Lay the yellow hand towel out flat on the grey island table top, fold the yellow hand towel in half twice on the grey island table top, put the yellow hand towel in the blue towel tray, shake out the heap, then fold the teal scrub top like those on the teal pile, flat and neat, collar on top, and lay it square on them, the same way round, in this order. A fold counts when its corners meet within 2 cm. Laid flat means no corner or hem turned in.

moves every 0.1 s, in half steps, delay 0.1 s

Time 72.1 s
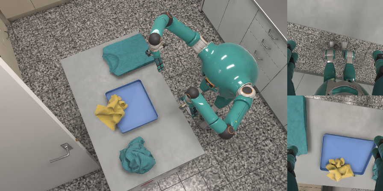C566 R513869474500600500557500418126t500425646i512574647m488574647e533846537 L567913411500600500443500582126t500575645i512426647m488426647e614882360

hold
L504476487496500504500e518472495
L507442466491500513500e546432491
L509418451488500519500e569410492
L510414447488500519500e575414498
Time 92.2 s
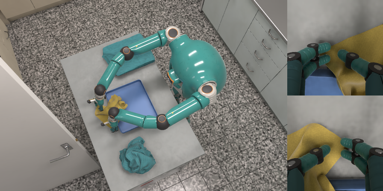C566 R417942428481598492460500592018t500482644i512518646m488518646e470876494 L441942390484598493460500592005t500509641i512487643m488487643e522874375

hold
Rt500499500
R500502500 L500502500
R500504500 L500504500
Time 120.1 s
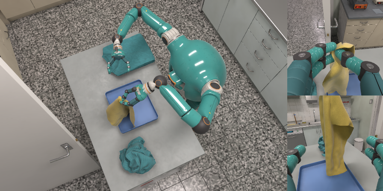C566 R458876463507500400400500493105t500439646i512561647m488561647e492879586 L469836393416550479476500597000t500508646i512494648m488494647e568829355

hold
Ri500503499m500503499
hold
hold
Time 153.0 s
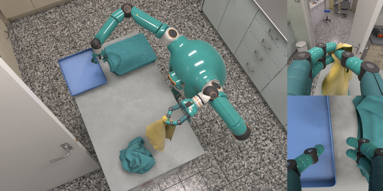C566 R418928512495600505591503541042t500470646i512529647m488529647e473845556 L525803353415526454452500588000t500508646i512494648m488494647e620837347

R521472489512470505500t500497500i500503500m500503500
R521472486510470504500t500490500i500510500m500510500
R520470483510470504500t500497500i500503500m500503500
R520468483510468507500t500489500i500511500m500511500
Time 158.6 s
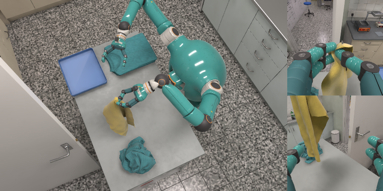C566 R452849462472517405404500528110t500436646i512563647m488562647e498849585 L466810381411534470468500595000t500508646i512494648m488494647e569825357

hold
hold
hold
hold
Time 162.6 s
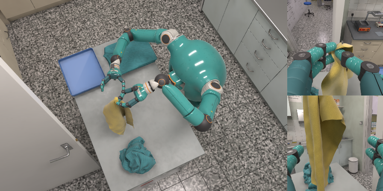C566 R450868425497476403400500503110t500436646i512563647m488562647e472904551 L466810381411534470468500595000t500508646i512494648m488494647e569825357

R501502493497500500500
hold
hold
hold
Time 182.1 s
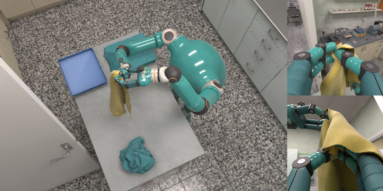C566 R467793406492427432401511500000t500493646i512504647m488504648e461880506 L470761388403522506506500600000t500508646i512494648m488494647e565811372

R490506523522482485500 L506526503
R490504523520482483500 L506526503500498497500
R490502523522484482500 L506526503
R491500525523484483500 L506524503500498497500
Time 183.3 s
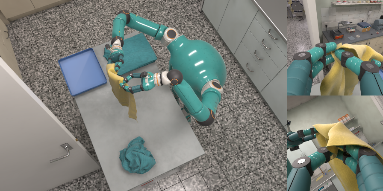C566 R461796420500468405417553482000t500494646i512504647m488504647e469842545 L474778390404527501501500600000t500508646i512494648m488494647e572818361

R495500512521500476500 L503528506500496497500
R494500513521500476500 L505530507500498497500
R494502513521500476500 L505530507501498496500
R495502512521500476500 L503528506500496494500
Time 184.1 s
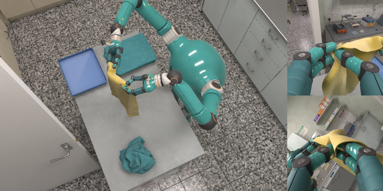C566 R459797425496500400441581502000t500494646i512504647m488504647e489815551 L476791391405531496496500600000t500508646i512494648m488494647e575821357

R495502512521500476500e524472492 L504530504501498496500
R493502510521500476500 L506528505500496497500
R493502510520500478500i500485493e506486487 L505528507498496496500
R497500506512500487500 L503518506
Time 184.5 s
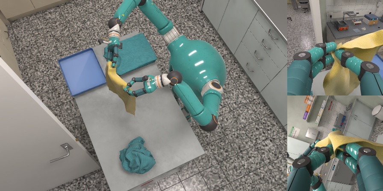C566 R458798428498516401456588515000t500494646i512504647m488504647e493810549 L477797393406534494494500600000t500508646i512494648m488494647e576823356

L501506501
L500502500
hold
hold
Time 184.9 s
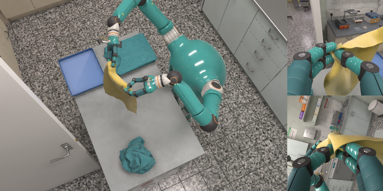C566 R457798428498518402458589517000t500494646i512504647m488504647e493810548 L477798393406534494493500600000t500508646i512494648m488494647e576823356

hold
hold
hold
hold
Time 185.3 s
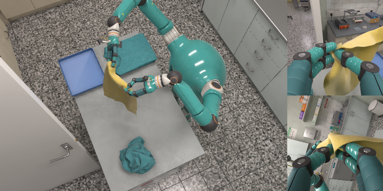C566 R458798428498518402458589517000t500494646i512504647m488504647e493810548 L477798393406534494493500600000t500508646i512494648m488494647e576823356

hold
hold
hold
hold
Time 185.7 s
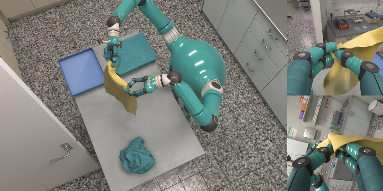C566 R458798428498518402458589517000t500494646i512504647m488504647e493810548 L477798393406534494493500600000t500508646i512494648m488494647e576823356

hold
hold
hold
hold
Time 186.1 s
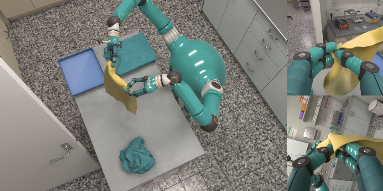C566 R458798428498518402458589517000t500494646i512504647m488504647e493810548 L477798393406534494493500600000t500508646i512494648m488494647e576823356

hold
hold
hold
hold
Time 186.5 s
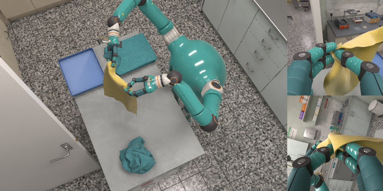C566 R458798428498518402458589517000t500494646i512504647m488504647e493810548 L477798393406534494493500600000t500508646i512494648m488494647e576823356

R479510500500504500500 L476512497
R457520499500506500500e476522494 L452524494501498501500
R446528497501508499500e466530493 L442530493
R445530498501510499500 L444528493499496501500
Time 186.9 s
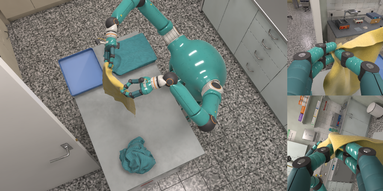C566 R450802428494518402459589519000t500494646i512504647m488504647e488814547 L469802392406534493493500600000t500508646i512494648m488494647e571825356

R450522498500510500500e474522493 L447524496
R453526495500510500500 L446530494500498503500
R447526496500510500500 L443528491
R447526496500508500500 L442528493501498501500
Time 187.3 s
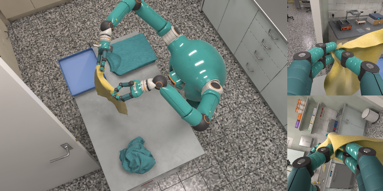C566 R439807427487518403460589522000t500494646i512504647m488504647e484818545 L457808390406533491491500600000t500508646i512494648m488494647e564827358

R446530497501508499500 L443528494500496500500
R448530498501510499500 L443528497499496501500
R448528498500510500500 L443526497
R446528497501510501500 L445526496500498503500e468508517
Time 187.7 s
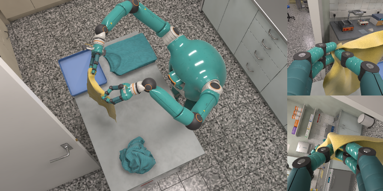C566 R428813426481519404462589525000t500494646i512504647m488504647e480820542 L445814389406532489489500599000t500508646i512494648m488494647e556830361

R446526497501510501500 L446524494
R449526497500510500500 L446524494500498503500
R449528497501508499500 L446528494
R449526497500508500500 L447528496500496500500
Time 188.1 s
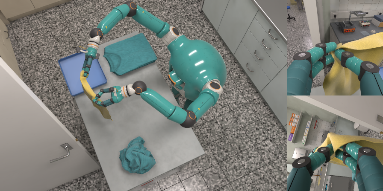C566 R416819426474520405464589528000t500494646i512504647m488504647e477823538 L433820388406531488488500599000t500508646i512494648m488494647e549832365

R447526496500510500500 L446526494
R452526500501510499500 L450528498500498503500
R485530505504506501500 L482534505500498500500
R522536512507502501500 L516538512
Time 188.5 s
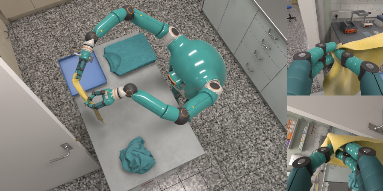C566 R407826425469521407466588532000t500494646i512504647m488504647e474826535 L424826388406532486486500599000t500508646i512494648m488494647e543836369

R542538516507500501500 L537536512501498499500
R545538516507500501500 L540540515501498496500
R540542515508500500500 L538542515
R538542515508500500500 L538540515501500496500
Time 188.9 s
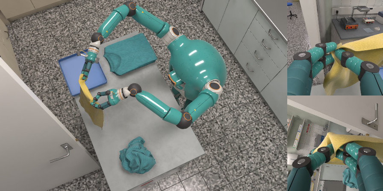C566 R416834429469526409465586537000t500494646i512504647m488504647e478824543 L432835391407533485484500599000t500508646i512494648m488494647e548838363

R538540515508500500500 L540540515501500496500
R539538516508498500500 L540538515
R539540516510498501500 L540538515501498496500
R536540517509500502500 L538540515
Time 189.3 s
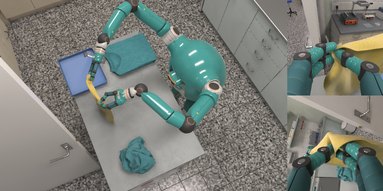C566 R424843432469532410465584542000t500494646i512504647m488504647e482822548 L441843394408535485484499599000t500508646i512494648m488494647e552840358

R535540515507500501500e515498522 L536540517501500496500
R536542514508500500500e511502521 L536540517500500494500e514502488
R538542515508500500500 L536542517500498494500
R539534516507498501500e515492519 L538536518
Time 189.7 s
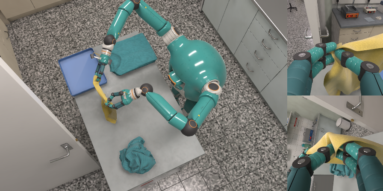C566 R432852436469536412464581546000t500494647i512504647m488504647e485821553 L449851398409538484483500599000t500508646i512494648m488494647e555841355

R538544518508500500500e512496516 L539546514501498496500
R536542517508500500500 L536540514501500496500
R533536514508500500500e517488508 L533536514501500496500
R529530513507500501500 L530528511501498496500
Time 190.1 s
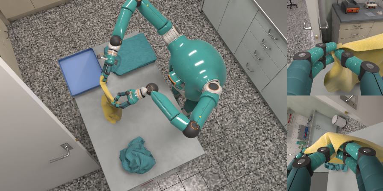C566 R439860439469541414464579550000t500494647i512504647m488504647e488819555 L456860400410540484483500598000t500508646i512494648m488494647e557843354

R529530513507500501500e508498510 L530528511
R533532511507498501500e502508515 L533532517500500497500
R537540512507500498500e497518519 L535540518501500496500
R539546514508500500500e488534525 L535544518501498496500
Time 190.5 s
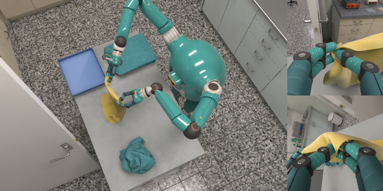C566 R447868442469546417464575555000t500493647i512504647m488504647e490820558 L464868404411543484482499598000t500508646i512494648m488494647e558845352

R537538512507500501500e484544529 L535538518500498497500
R536540514508500500500e484544526 L536542519500498494500
R535540515508500500500e486542522 L536542517
R535540515507500501500 L536540514501500496500
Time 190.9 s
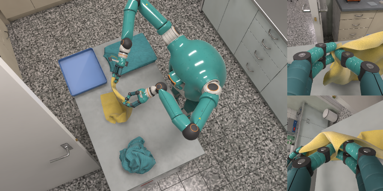C566 R455877446469550419463572559000t500493647i512504647m488504647e486829564 L472876408412545483480500598000t500508646i512494648m488494647e557847352

R530536514507498501500e492530515 L532536513501500496500
R520522507 L519524506
hold
hold
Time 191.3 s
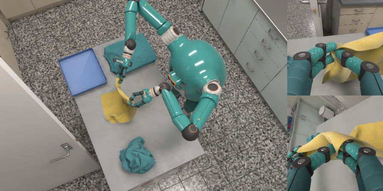C566 R459882448469552421462570561000t500493647i512504647m488504647e485833566 L476882410413547483481500598000t500508646i512494648m488494647e557849351

hold
hold
hold
hold
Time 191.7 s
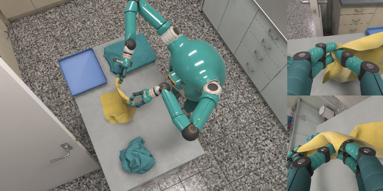C566 R459882447469552421462570561000t500493647i512504647m488504647e485833566 L476882409413547483481500598000t500508646i512494648m488494647e557849351

hold
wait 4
R487478494497502500500e497504500 L488476495500502503500
R475454488492504500500 L477452487500502506500
R471444487490504499500e497504500 L472442483499504507500
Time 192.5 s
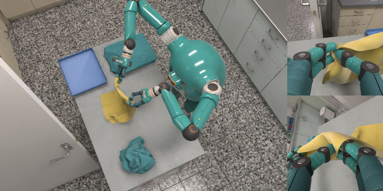C566 R457877446468550420463572559000t500493647i512504647m488504647e485833566 L473876408412545484481499598000t500508646i512494648m488494647e558847351

R472442486490504499500 L471444484497504506500
R471444487489506501500 L471444484499504504500
R471444487489504501500 L471444487500504506500e511478502
R471444487490504499500 L473444489499504507500
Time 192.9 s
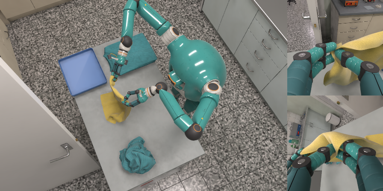C566 R451866444466545417465576555000t500493647i512504647m488504647e485833565 L468866405410542486484500599000t500508646i512494648m488494647e560844351

R471442487490504502500 L472446486499504507500
R470444489490504502500 L472448486500504506500
R470442489489504501500 L472444486499502507500
R470442489490504499500 L472444486499502507500
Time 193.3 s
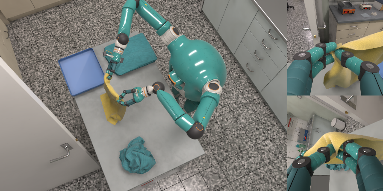C566 R445854441463539415467579551000t500493647i512504647m488504647e484831563 L462854402408538488487499599000t500508646i512494648m488494647e562841351

R470442489490506499500 L471446484499504507500
R471442487489506501500 L472446483499504507500
R472444486489504501500e501484482 L472446483499504507500
R471444484489504501500 L474444484500504506500e498484509
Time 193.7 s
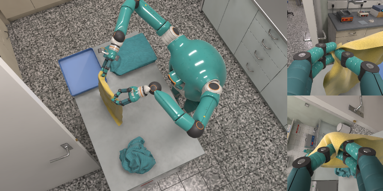C566 R438841438461532414469583546000t500494647i512504647m488504647e484829560 L456842399406533490489500599000t500508646i512494648m488494647e562839353

R471444484490504502500 L472444483500504506500
R471442487490504502500 L472440486499504507500
R470446489490504499500 L473448489499504507500
R468446490490506499500 L471446487499504507500
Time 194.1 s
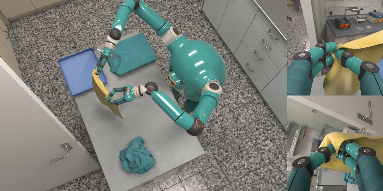C566 R431828434458525413470587539000t500494646i512504647m488504647e483825554 L449828395404528493493500600000t500508646i512494648m488494647e560835355

R467450489490506499500 L468448485499504507500
R459472482490508502500 L461468481499504507500
R449496478493510505500e493486466 L451492474500506508500
R445506474494512503500 L443508470499506510500
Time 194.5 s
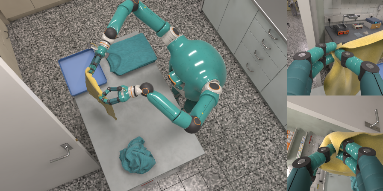C566 R423821431453519414471589536000t500494646i512504647m488504647e481823548 L440821391403524496496500600000t500508646i512494648m488494647e556836358

R445504474494512503500 L443508470501506511500
R442508475494512503500 L443510473501508511500
R441508476493512505500 L443508473501508511500
R444506476493512505500 L442510475499508510500
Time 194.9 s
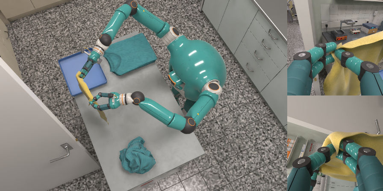C566 R412822426446515417472590535000t500494646i512504647m488504648e479822541 L429823386401517501501500600000t500508646i512494648m488494647e552840358

R444506476493512505500 L442510475500508508500
R444506476494512503500 L442508475500506508500
R445508477494510503500 L449508476502506510500
R465504485497506503500 L468504485500504508500
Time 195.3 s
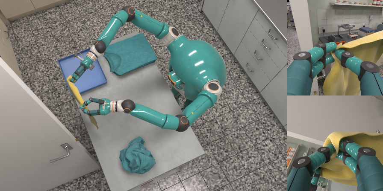C566 R400824420439511421473590533000t500494646i512504647m488504648e475824531 L417825381401511506506500600000t500508646i512494648m488494647e544844363

hold
hold
hold
hold
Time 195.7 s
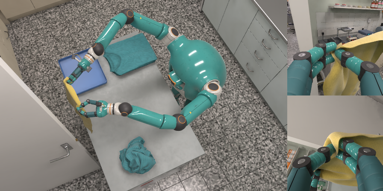C566 R397824419438509422472590533000t500494646i512504647m488504648e473826527 L414825380401508508508500600000t500508646i512494648m488494647e542846365

hold
R497500500 L499502499
hold
L500502500
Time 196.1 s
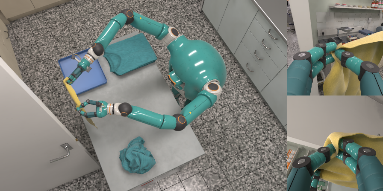C566 R397824419438509422472590533000t500494646i512504647m488504648e473826527 L414825379401508508508500600000t500508646i512494648m488494647e541847365

hold
hold
hold
R500500500
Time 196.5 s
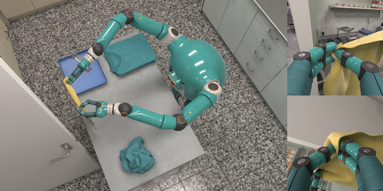C566 R396824419438509422472590533000t500494646i512504647m488504648e473826527 L414825379401508508508500600000t500508646i512494648m488494647e541847365

hold
hold
hold
hold
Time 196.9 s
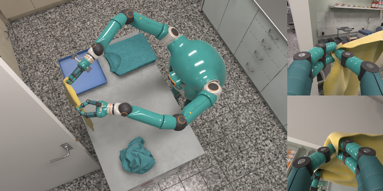C566 R396824419438509422472590533000t500494646i512504647m488504648e473826527 L414825379401508508508500600000t500508646i512494648m488494647e541847365

hold
hold
hold
hold
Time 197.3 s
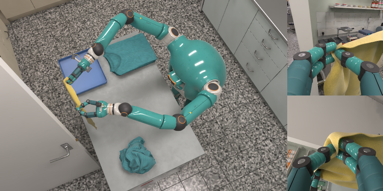C566 R396824419438509422472590533000t500494646i512504647m488504648e473826527 L414825379401508508508500600000t500508646i512494648m488494647e541847365

R504518501 L506514503
R509536502 L509530505e515504484
R509544505 L509540505
R509538505 L510538507
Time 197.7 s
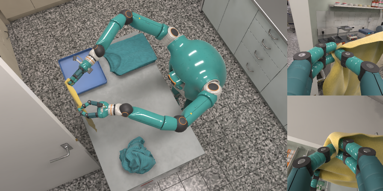C566 R398830420438509422472590533000t500494646i512504647m488504648e471831530 L415830380401508507507500600000t500508646i512494648m488494647e544848362

R512544505 L510542507
R514542505e490530520 L513538506500500497500
R526536513504496498500 L528532514500502494500
R541528521510492498500 L542528522500502492500
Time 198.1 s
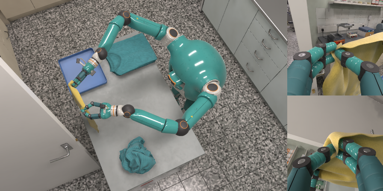C566 R401840421439511422473590534000t500494646i512504647m488504648e469837535 L419839382401510508508500600000t500508646i512494648m488494647e546853358

R551518524511490499500 L552520526500502492500
R551524524513490498500 L552528526498502490500
R548526525513488495500e524474536 L549528523498502490500
R548526525513488495500 L546526523498504490500
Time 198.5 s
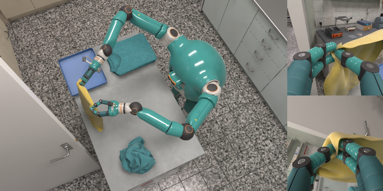C566 R412845427445519419471587540000t500494646i512504647m488504648e473833543 L430845387402517509509500600000t500508646i512494648m488494647e553854352

R551522524513490498500 L549522523498504490500
R549530526514490496500 L549532523499502489500
R549522526513488498500 L548524525499502489500
R548524525511490497500e525484528 L548524525499502489500
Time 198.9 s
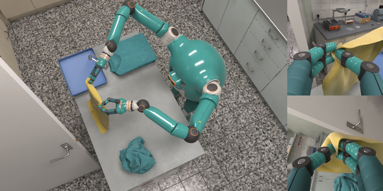C566 R423850432452527417469584545000t500494646i512504647m488504648e478830551 L440850393403524510511500599000t500508646i512494648m488494647e559853349

R546532523511492497500 L546528523500500492500
R545538519513492498500 L543534521500498492500e519500491
R541538518511492499500 L541534521500498492500
R541538518510494498500 L539538522498498490500
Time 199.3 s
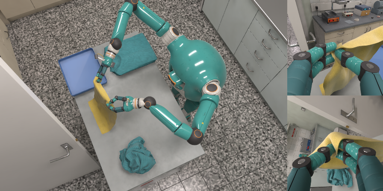C566 R432856436456533416467581549000t500494646i512504647m488504648e481829555 L449855397405529510510500599000t500508646i512494648m488494647e563854347

R539544519511494497500 L539546522499496489500
R542536519510494498500 L539536522500496492500
R542536519510494498500 L541536521500496492500
R542538519510494498500 L542540519500498492500
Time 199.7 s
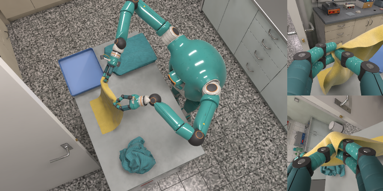C566 R442866441461541418466577554000t500494647i512504647m488504647e483831561 L459865402407536507507500600000t500508646i512494648m488494647e565855345

R541538518510494498500 L541540518498498490500
R539540519510494498500 L541540518498496490500e506496497
R541540521510492498500 L541538521501496490500
R542540522511494499500 L541538521501498490500
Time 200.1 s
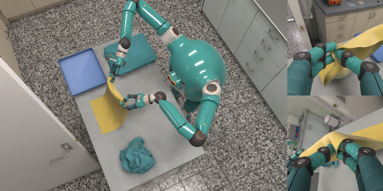C566 R450874446465547419465573558000t500494647i512504647m488504647e484835566 L468874406409542504505500600000t500508646i512494648m488494647e567855345

R543536518510494501500 L539538519500498492500
R540536515508494500500e508502510 L535538518500496492500
R525524509506496497500 L522522512
hold
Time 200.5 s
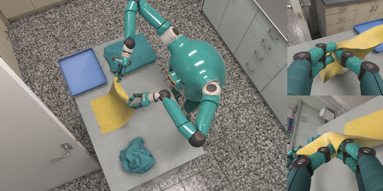C566 R458881449468552421463570561000t500494647i512504647m488504647e486835568 L475881410412547503503500600000t500508646i512494648m488494647e566857345

R500502500 L501502501499500499500
hold
hold
hold
